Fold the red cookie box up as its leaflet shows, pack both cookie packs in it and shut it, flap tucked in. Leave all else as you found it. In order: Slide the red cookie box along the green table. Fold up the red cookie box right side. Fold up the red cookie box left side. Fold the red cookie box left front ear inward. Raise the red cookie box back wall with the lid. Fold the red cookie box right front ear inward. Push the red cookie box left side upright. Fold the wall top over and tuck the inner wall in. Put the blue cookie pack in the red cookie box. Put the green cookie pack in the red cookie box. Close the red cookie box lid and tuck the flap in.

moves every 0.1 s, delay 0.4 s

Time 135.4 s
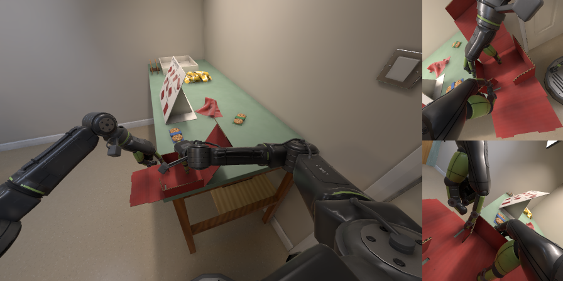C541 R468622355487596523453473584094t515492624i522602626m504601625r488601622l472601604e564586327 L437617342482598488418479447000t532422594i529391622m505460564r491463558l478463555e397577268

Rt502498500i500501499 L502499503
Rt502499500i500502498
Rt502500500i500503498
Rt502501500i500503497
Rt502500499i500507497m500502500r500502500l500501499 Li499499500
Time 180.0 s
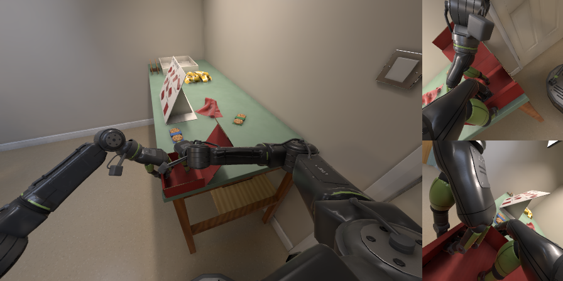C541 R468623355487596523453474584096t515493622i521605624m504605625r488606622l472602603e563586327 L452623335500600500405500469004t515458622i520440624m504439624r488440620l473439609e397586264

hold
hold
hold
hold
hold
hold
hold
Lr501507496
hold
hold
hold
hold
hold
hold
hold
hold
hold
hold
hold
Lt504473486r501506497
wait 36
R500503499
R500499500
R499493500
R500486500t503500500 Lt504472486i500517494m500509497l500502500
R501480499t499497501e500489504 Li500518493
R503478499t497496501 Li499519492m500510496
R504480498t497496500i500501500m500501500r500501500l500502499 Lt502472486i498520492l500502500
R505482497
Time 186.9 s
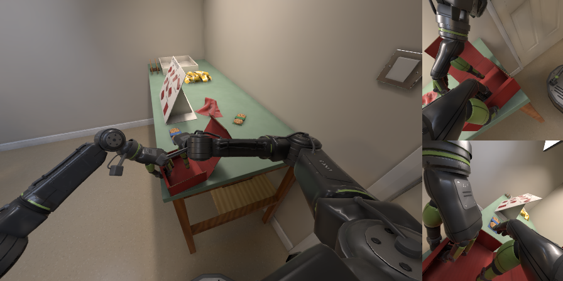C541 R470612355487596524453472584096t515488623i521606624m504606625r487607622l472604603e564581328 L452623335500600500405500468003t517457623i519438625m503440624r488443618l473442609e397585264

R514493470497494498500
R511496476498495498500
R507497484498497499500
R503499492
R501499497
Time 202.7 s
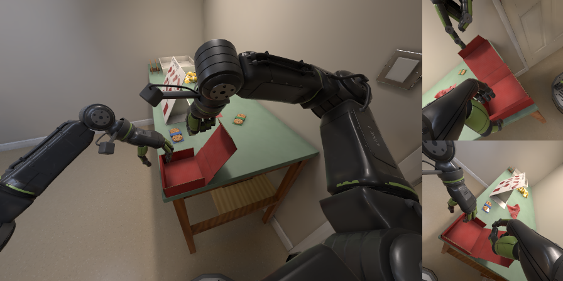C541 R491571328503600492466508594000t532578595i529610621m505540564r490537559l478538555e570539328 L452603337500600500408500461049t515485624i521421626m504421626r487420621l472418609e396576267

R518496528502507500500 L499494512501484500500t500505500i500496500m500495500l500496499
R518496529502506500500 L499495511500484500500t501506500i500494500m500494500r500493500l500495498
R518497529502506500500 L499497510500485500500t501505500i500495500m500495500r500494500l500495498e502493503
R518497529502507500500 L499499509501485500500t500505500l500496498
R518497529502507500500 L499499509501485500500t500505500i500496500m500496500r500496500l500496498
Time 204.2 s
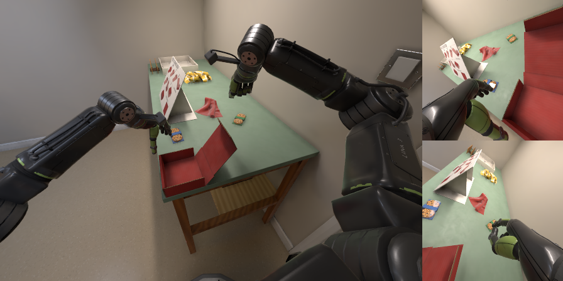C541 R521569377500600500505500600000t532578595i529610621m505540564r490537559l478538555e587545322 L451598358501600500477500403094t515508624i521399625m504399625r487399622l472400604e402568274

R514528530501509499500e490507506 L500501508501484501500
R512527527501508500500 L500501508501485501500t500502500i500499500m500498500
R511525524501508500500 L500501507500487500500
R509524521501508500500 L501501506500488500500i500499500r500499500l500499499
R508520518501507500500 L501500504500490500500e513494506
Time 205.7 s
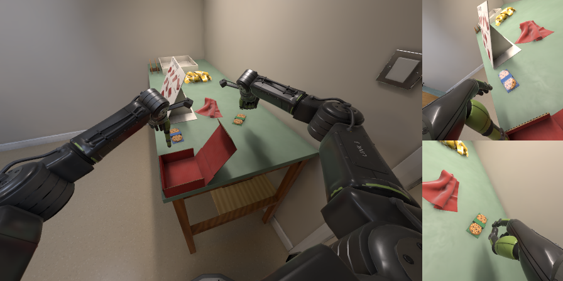C541 R539601413500600500541500591000t532578595i529610621m505540564r490537559l478538555e575557328 L452601369500600500540500408096t515512623i521395624m504394626r487393622l472396603e419565283

R500498498
L499498498
R499498498
R499498498
L499499498
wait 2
Lt500503499i500496498m500498499
Lt500510496i500488494m500492496r500496498l500498499
Lt501518489i500484490m500488492r500488493l499493495
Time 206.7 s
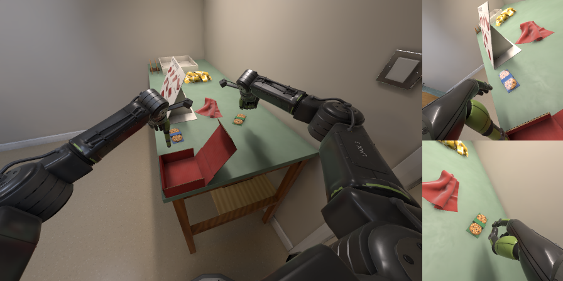C541 R538601412500600500541500591000t532578595i529610621m505540564r490537559l478538555e576557328 L452601369500600500540500408096t515512623i521395624m504394626r487393622l472396602e418565283

Lt501520487i500480486m500481487r501485490l499487490
Lt500515488i500486488m500486489r501484488l499485487
Lt500508493i500491492m500488491l498485485
Lr500492493
Lt497501498m500496497r500495495
Lt498500499
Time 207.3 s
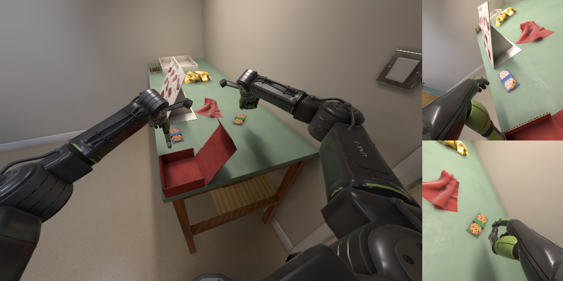C541 R539601412500600500541500591000t532578595i529610621m505540564r490537559l478538555e576557328 L452601369500600500540500408096t515531612i521376612m504378615r487381614l471388597e418565283

Rt501494509i499503499m500500504 Lt500500499r500498499l499497496
Rt500465528i497509495m500507525r499499512l500499502
Rt496424529i495515489m499535547r498516543l500501527 Ll499497496
Rt484402508i494516488m499579542r494561555l496531550
Rt483419488i495512490m499579521r498592532l490575536
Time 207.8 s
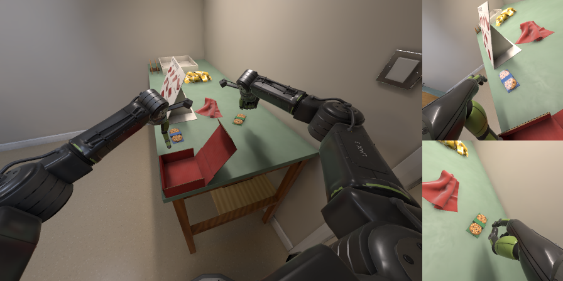C541 R539601412500600500541500591000t532578595i529610621m505540564r490537559l478538555e576557328 L452601369500600500540500408096t513536607i521370607m504370608r488370604l470378587e418565283

Rt492452481i497506495l489583505
Rm500522493l495558481
Rt502494494m500510495r501513493l501520486
Rr500505497l502508492
Rt496499499
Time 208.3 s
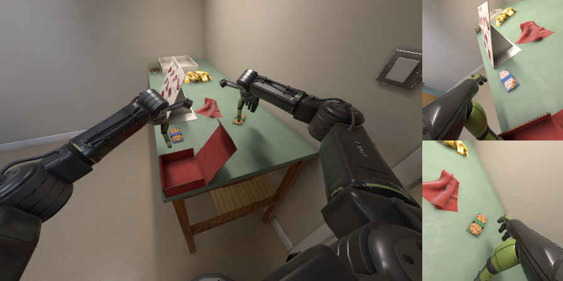C541 R538601412500600500541500591096t518474616i521629608m504616615r486607615l471585606e576557328 L452601369500600500540500408096t515536606i521370607m504369608r488369605l470377586e418565283

Rt496500499
Rt496500499l500501499
B502499500
B510494500
B523487500
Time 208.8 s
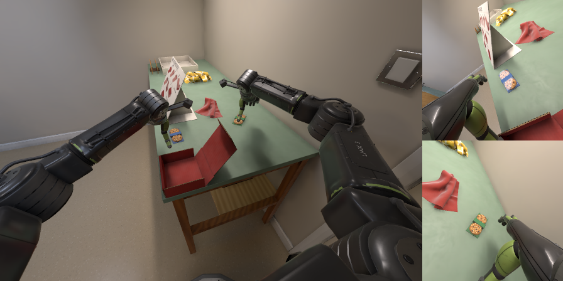C541 R539601412500600500541500591096t518463607i521630607m504630608r488631605l470625584e576557328 L452601369500600500540500408096t515536606i521370607m504369608r488369605l470377586e418565283

B534481500
B540478499
R500502503499500500500 B541477499
B538479500
B529484500
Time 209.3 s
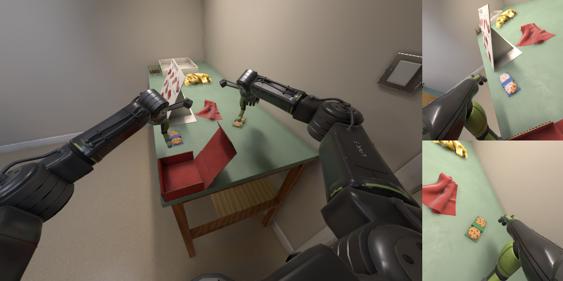C541 R539600414500600501541499591096t515463607i521630607m504630608r487631605l469625584e575557329 L452601370500600501540501408096t515536606i521370607m504369608r488369605l470377586e419565283

B517490500
hold
hold
hold
hold
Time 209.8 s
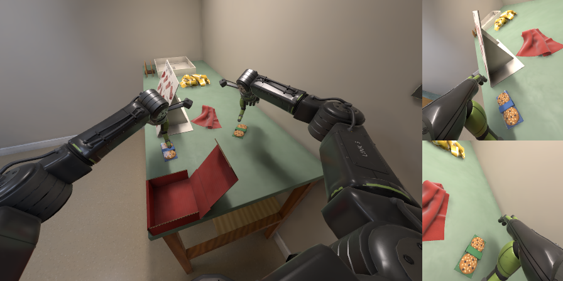C542 R538602411500600499541501591096t515463607i521630607m504630608r487631605l469625584e575557324 L452602368500600500540500409096t515536606i521370607m504369608r488369605l470377586e418565279

hold
hold
hold
hold
hold
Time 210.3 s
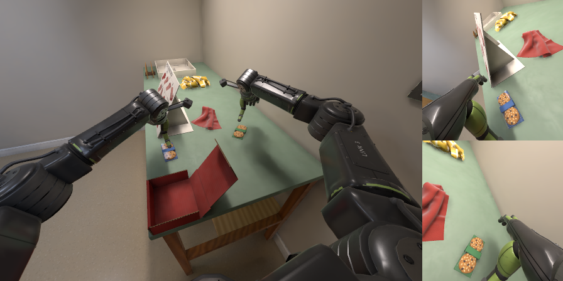C541 R539601413500600500541500591096t515463607i521630607m504630608r487631605l469625584e576557328 L452601369500600501540500408096t515536606i521370607m504369608r488369605l470377586e418565283

hold
R499502499t500501500i500499501m500499501r500499501l500500501 L499503501t500499501i500501501m500501501r500501501l500498498
R498507500t500502501r500497502l501498502 L499508504m500501500r500503502l500500499
R497513501t500504503i500498502 L499514505t500496503i500503502m500502501
R496517501i500496504m500496504r500496503l501498503 L499517506t500497503i500504503m500504503r500504503l501502502
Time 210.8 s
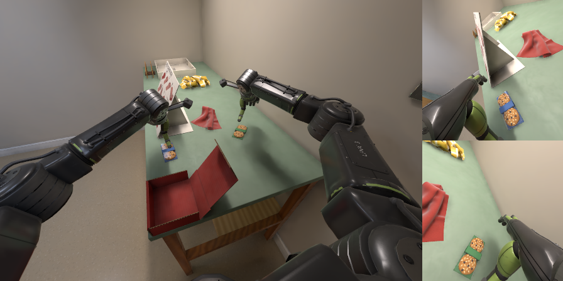C541 R539601412500600500541500591096t515463607i521630607m504630608r487631605l469625584e576557328 L452601369500600500540500409096t515536606i521370607m504369608r488369605l470377586e418565283

R495520501t500504503i500497502m500498501 L498520507t500496503i500503502m500501501e508504502
R496521501t500512507i500492504m500495502r500497503l501498503 L497521507t500489507i500507504m500503502r500503503l501502503e508500503
R496521501t500502503i500499501m500499501 L497520505t500498502i500500501m500501501e506499502
R497519499t500505503i500495503m500497502 L498519503t500494504i500504503m500503502
R499517498t500494497i500501500m500499502 L499517501t500505497i500499500m500502502e506504502
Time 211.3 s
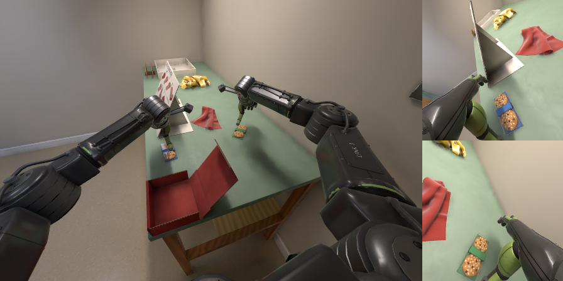C541 R537608413500600500541500591096t515467609i521627610m504628611r488627607l470623586e574559328 L452608372500600500540500408096t515533609i521374610m504372610r488373607l470378586e420568283

R500515498t500498499m500500501 L500516499t500501500i500502501m500501501l500501501
R500514498t500504502i500498501m500499500 L500515498t500495503i500504502m500502501r500501500
R499513498t500499500i500501500m500499500 L499516498t500501499i499500500m500499500
R499513499t500505503i500498502m500498501 L498514499t500496502i500503502m500502501
R500511499t500509505i500496503m500497502 L498512499t500504498i500498499m500499500
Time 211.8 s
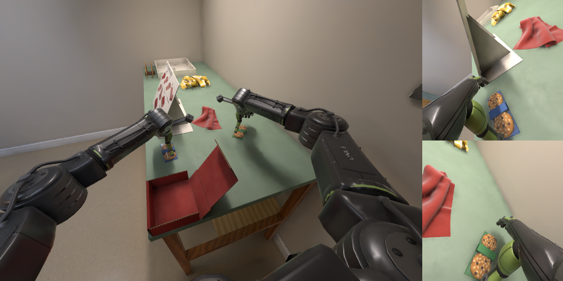C541 R536620414500600500541500591096t515471613i521622613m504624613r488625610l471620589e572564329 L451620375500600500540500408096t515528613i521377613m504375612r488375610l471379589e423569284

R500507498t500499499i500499500m500501500 L499508498t500497502i500501500m500501500
R499505498t500494497i501503498m500501500 L500504498t500493504i500503502m500502501
Rt500492496 L500502498t500503498i500498499m500500501
Ri500502499
Rt500499499 Lt500507496m500499500
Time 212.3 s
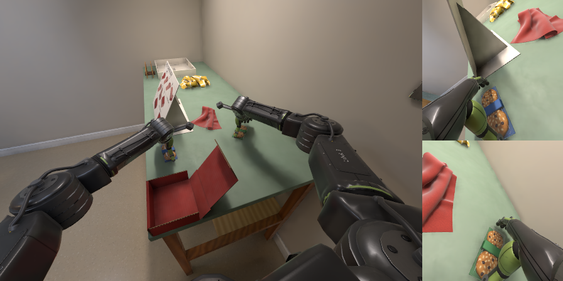C541 R536627414500600500541500591096t515478617i521620615m504622614r488625610l471620589e571568328 L450628375500600500540500408096t515527614i521379614m504376613r488376610l471380589e424573283

hold
Rt500505503i500496504m500496504r500495504l501495505 L499498499t500497502i500504503m500506504r500504503l501503503
L499496499t500496503m500505504
Rt500504502i500495504m500495504r500495504l501495505 L500495498m500505504r500503503
Rt500502501i500496502m500496502r500496502 L500496498t500497502i500503503m500503502r500503503l500503503
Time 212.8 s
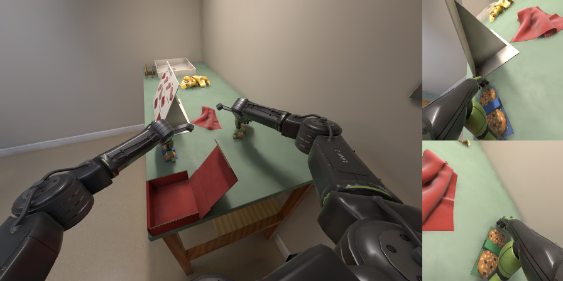C541 R536629414500600500541500591096t515470613i521623613m504624614r488625610l471620589e571569328 L450629375500600500540500409096t515529613i521377613m504376614r488376610l471380589e424574283

R500499498
Rt500502502i500494504m500495503r500495503l500495504 Lt500497502i500504503m500505503r499505503l500504503
Rt500508505i500495503m500495503 Lt500492505i500507504m500505503r499505503l500505504
Rt500504502i500495503m500495503r500497503l500495504 Lt500494504i500507504m500505503r500505503
Ri500496502m500495503r500496503l500497502 Lt500498501m500504503r500504503l500504503
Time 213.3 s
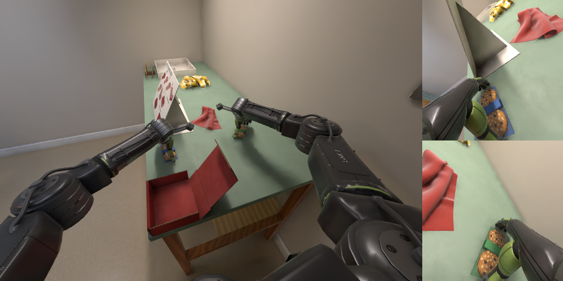C541 R536629414500600500541500591096t515475615i521617617m504618618r488618614l472615595e571569328 L450628375500600500540500409096t515525616i521382617m504382619r488381614l472384593e424573283

Rt500502500i500496502m500499500r500494504l500496503 Lt500500499i500502501m500501500r500506504l500506504
Rt500509503i500493503m500498500 Lt500494501i500505502m500502500
Rt501514505i500491503m500496500 Lt500488503i500507502m500502499r500504502
Rr500496501 Lt500486504i500507502m500503500
Rt499514504i500488504m500495502r500494502l500498501 Lt499487504i500511504m500507502r500504501l500502502
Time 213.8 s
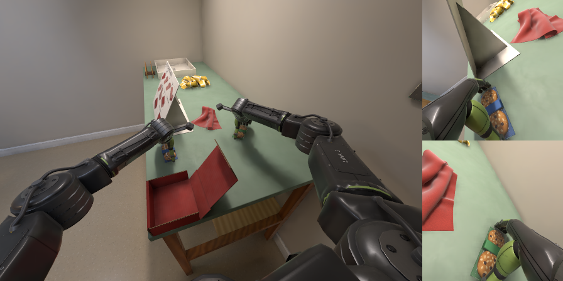C541 R536629414500600500541500591096t515479618i521613620m504614621r488614618l472609599e571569329 L450628375500600500540500408096t515521619i521387620m504387622r487387618l472390598e424573283

Rt498514504 Lt498487504m500508503r501505501
Lt498487503
Ri500487504 Lm500507502
hold
hold
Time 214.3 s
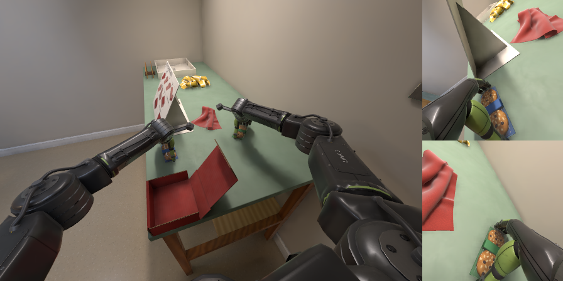C541 R536629414500600500541500591096t516482620i521612621m504612621r488611620l472605602e571569329 L450628375500600501540500408096t516517620i521387620m504388622r487388620l471395602e424573284

R500496499 L499496498t496488503r500504501
R500493499 L499492498
R499487499t497513503i500487505 L500487499
R499482498 L500483499
R499476496500499500500 L500481497
R499471495500498500500e504487500 L499480496
R498466493500498500500 L499477495500501500500
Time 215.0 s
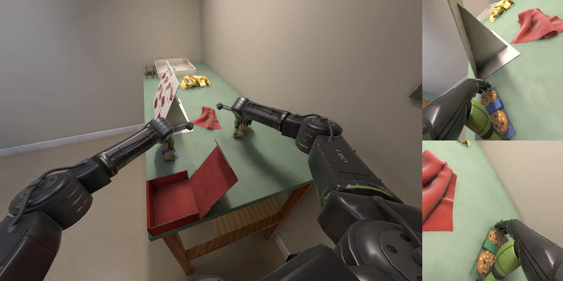C541 R536628414500600500541500591096t516482620i521612621m504612622r488611620l472604602e571568329 L450627375500600500540500409096t516517620i521387621m504388623r487388619l471397603e424573283

R497462491500497500500t496512503i500486505r501493502 L499475495500502500500
R495460489500496500500 L500477494500502500500e496487501
R495459487500496500500 L500479494500502500500
R493461485500495500500e505484497 L500483493500503500500
R492463484500494500500 L500487492500503500500
